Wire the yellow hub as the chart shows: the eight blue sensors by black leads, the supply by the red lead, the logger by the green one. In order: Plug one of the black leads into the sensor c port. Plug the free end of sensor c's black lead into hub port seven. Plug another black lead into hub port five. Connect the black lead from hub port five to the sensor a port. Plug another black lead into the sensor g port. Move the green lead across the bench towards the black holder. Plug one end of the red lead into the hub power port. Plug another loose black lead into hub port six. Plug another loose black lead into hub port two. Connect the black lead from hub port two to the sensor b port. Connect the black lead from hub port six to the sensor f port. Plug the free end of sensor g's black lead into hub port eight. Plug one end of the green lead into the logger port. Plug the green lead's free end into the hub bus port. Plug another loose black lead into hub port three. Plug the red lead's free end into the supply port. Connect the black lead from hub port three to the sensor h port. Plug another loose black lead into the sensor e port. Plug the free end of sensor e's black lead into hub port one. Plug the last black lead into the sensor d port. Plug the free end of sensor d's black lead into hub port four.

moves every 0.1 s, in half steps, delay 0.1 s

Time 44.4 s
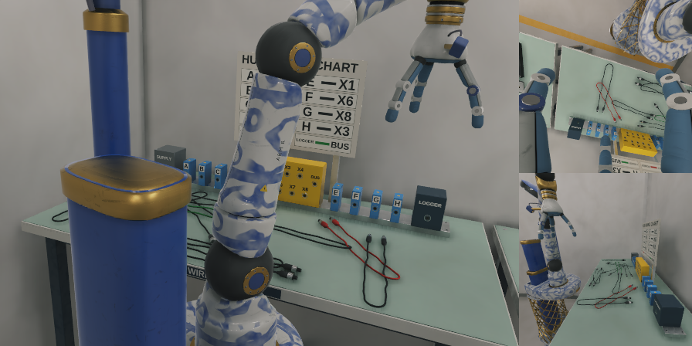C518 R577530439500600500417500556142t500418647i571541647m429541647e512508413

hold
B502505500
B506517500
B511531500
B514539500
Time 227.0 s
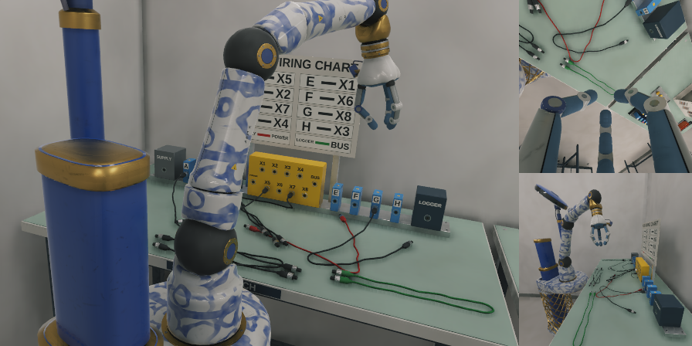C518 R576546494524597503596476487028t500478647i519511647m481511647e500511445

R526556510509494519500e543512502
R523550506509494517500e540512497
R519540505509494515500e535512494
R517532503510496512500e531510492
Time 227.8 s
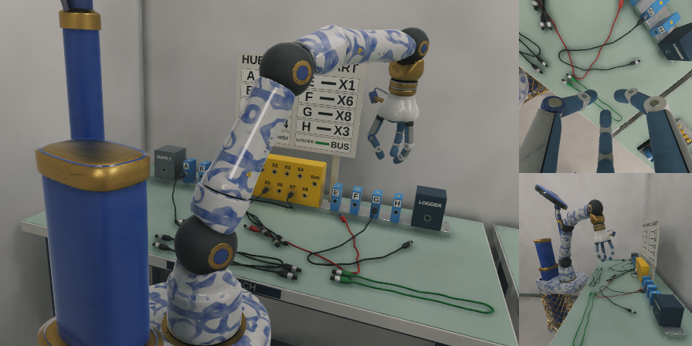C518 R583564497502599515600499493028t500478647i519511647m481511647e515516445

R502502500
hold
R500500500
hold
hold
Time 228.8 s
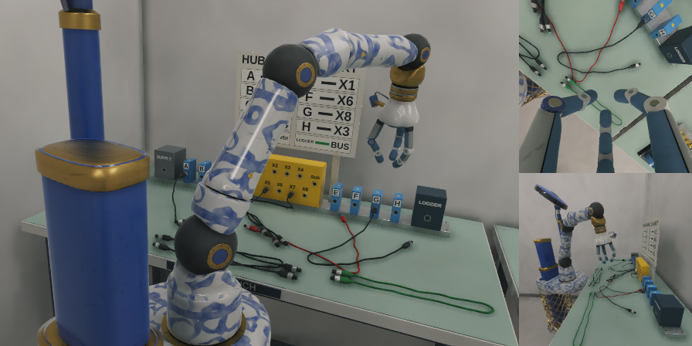C518 R584567500501599515600500494028t500478647i519511647m481511647e516517446

R487562572496494501500
R485572586496492499500
R484576592496492499500
R482576593496492501500
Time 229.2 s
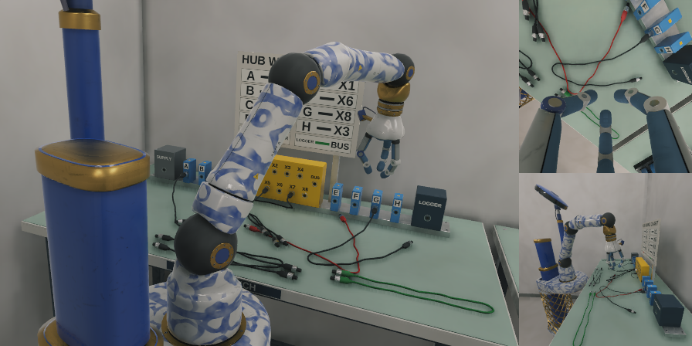C518 R581582516500599512600500499028t500478647i519511647m481511647e520523457

R482576593496492501500
R484580590498494500500
R485586586498494498500
R486588578498492498500
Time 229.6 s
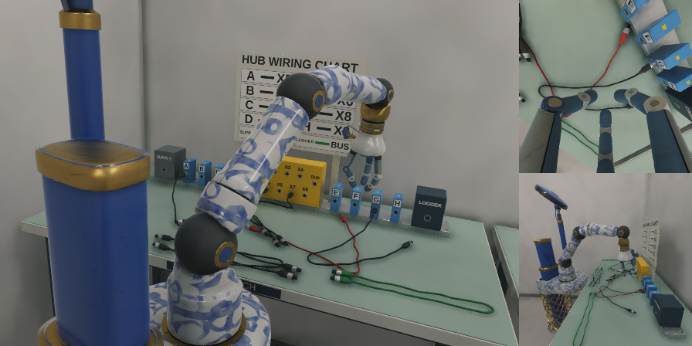C518 R578596533499600509600501504028t500478647i519511647m481511647e524531467

R488582559498494500500
R493568538498496500500
R497552519
R499534508
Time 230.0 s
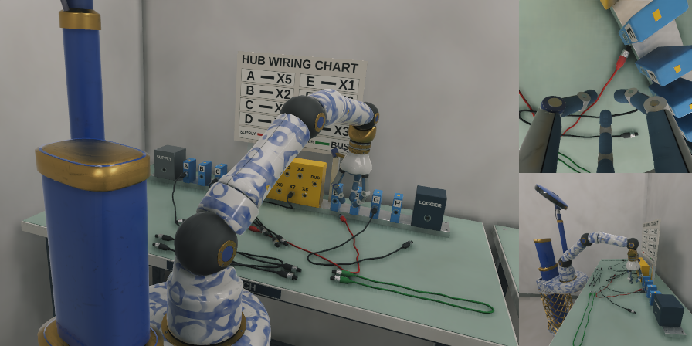C518 R575613546499600506600501508028t500478647i519511647m481511647e527543478

R500516500
R500504500
hold
hold
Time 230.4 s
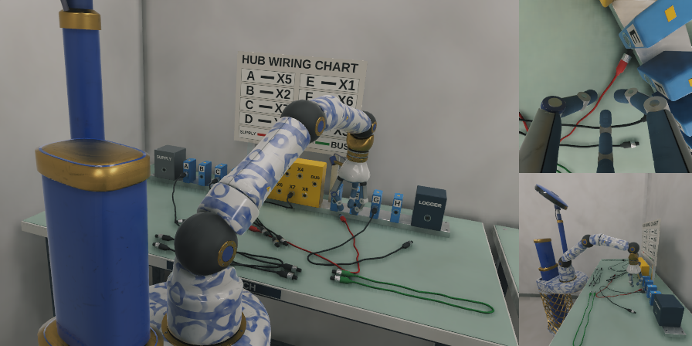C518 R575618547499600506600500509028t500478647i519511647m481511647e527545479

R500512500
R502528500502502500500
R504546501502506500500
R504554501
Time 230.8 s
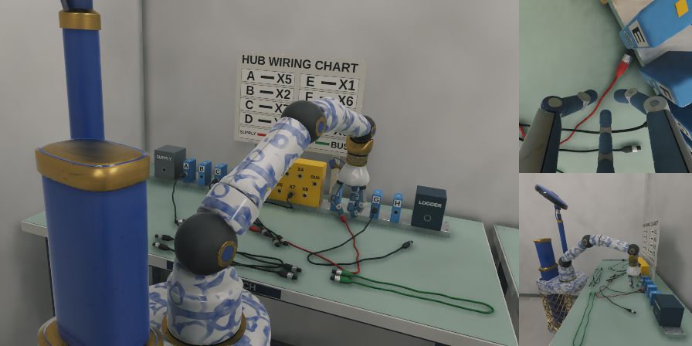C518 R575622547499600507600500508028t500478647i519511647m481511647e527545479

R502548500500504500500
R502534500
R502520500
R502514500
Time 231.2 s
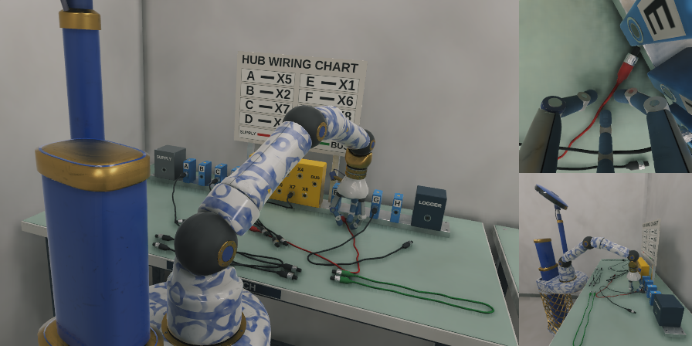C518 R576631547499600507600500505028t500478647i519511647m481511647e528548481

hold
hold
hold
Rt500505500i496498500m504497500
hold
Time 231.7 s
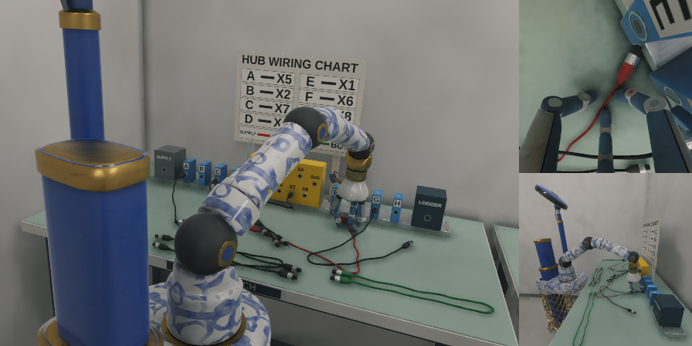C518 R576632547499600507600500505028t500478647i519511647m481511647e529549481

Rt500505500i496498500m504497500
Rt500505500i496497500m504498500
Rt500505500i496497500m504498500
Rt500505500i496497500m505498500
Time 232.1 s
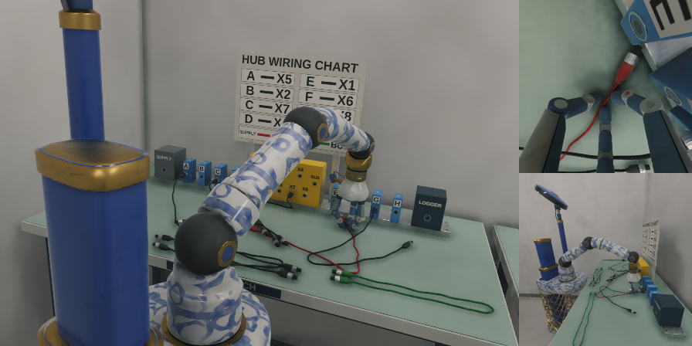C518 R576632547499600507600500505016t500485647i515508647m486508647e529549481

Rt500505500i495498500m505498500
Rt500505500i495498500m505497500
Rt500505500i495497500m505497500
Rt500505500i495497500m505497500
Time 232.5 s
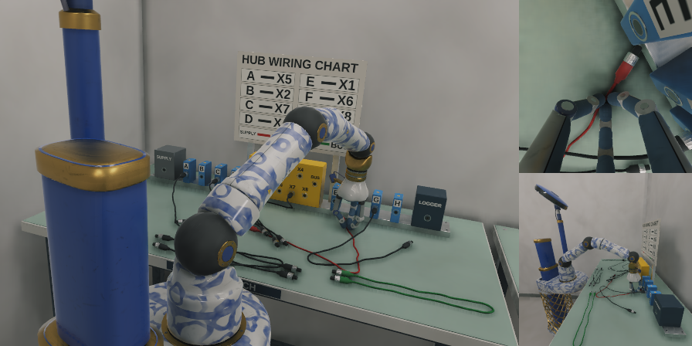C518 R576632547499600507600500505005t500491647i510506647m491505647e529549481

Rt500506499i494496499m505497499
Rt500507499i493496499m506496499
Rt500507499i493495499m506496499
Rt500503498i494496498
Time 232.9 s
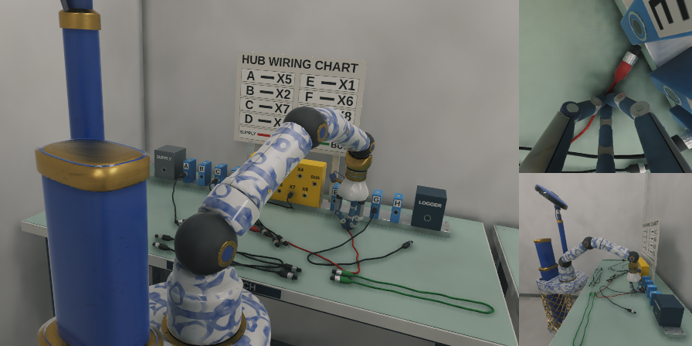C518 R576632547500600507600500505000t500494649i507504649m494504649e529548481

Rt500510495i488492493m512493493
Rt500517490i480488486m520488486
Rt500522488i475485481m525485481
hold
